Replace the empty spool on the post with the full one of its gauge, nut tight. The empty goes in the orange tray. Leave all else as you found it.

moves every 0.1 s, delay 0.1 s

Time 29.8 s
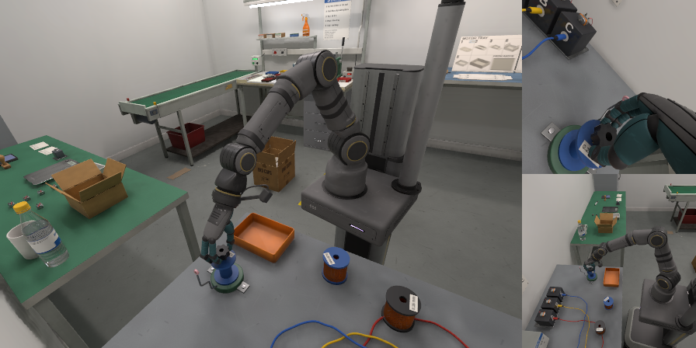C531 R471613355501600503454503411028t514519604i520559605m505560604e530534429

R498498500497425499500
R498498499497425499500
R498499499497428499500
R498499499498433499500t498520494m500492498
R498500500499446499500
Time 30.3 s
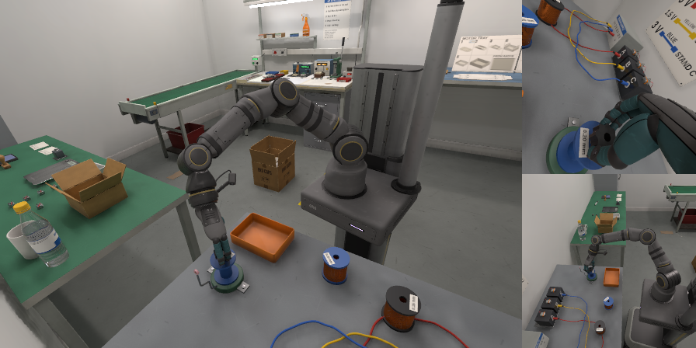C531 R471612355500600501539501408028t515518605i520558605m505559604e512550435

R499500499499464499500
R499500499499488500500t498511497i499496499m500495499
R499499498499515500500t500501500i500499500m500499500
R499499498500539500500t500499500i500501500m500501500
R499500499500557500500t500498500i500501500
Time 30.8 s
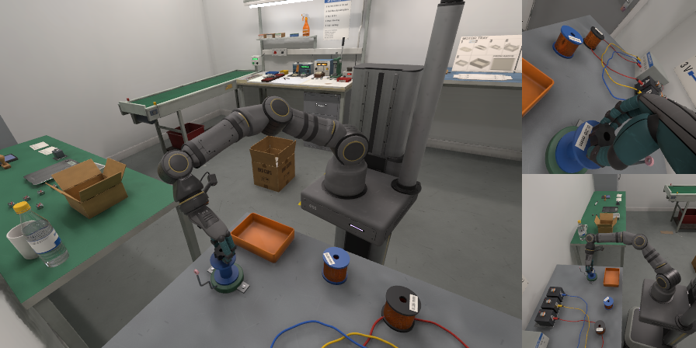C531 R471612355500600500564500423030t515517605i520559605m506560605e506560427

R500500500500567500500t500499500i500502500m500502500
R501500501500571500500t501499500i500502500m500503500
R501501501500573500500t500497500i500505500m500504500
R499502501500574500500t499497500m500504500
R499501501499572501500
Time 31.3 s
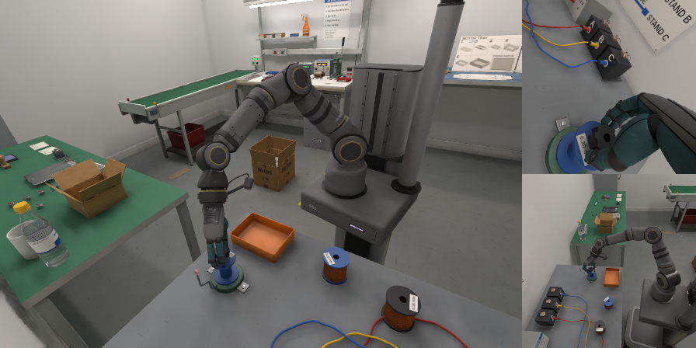C531 R471613354501600502480502402038t515513605i520563605m506564605e520541435

R498498501499568502500t498500499i500502500
R499495501498564502500
R499493500498563502500t499501500
R498494500499564502500
R497495499500567503500
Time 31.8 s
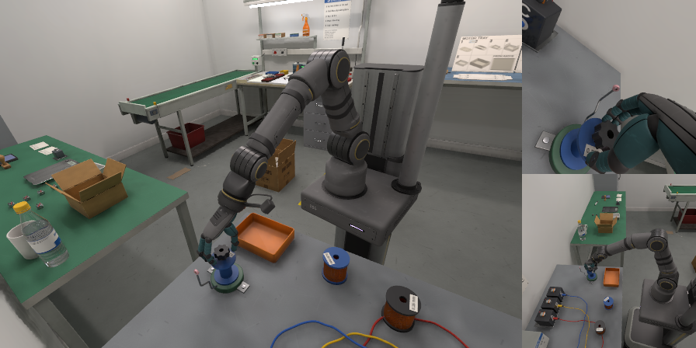C531 R471613355503600500411503454041t513512604i520566605m506566605e541531420

R497496500501570503500e504516459
R498497500502569503500
R499497500502564503500t500501500i500499500m500499500
R500498500502549502500t500507500i500493500m500494500
R501499500502530501500t500508500i500491500m500492500
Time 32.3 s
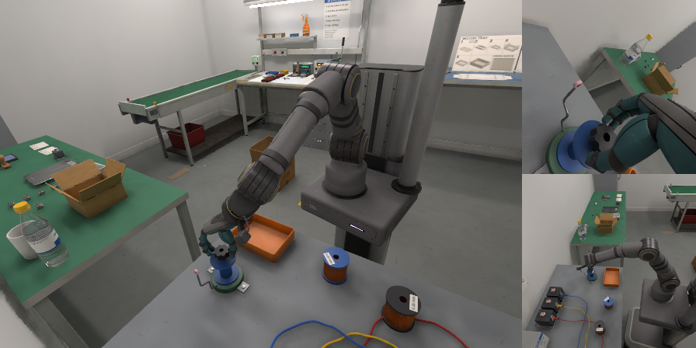C531 R470612355501600499408501540040t513513605i520566605m506565605e543536405

R501500500501503500500t500506499i499497500m500498500
R500500500501476500500t501512497i499497499m499496498
R499500500500454500500t502519495i499494498m499493497
R499500501500439500500i499492498
R499499501500433500500t501519495i499491499m500491498
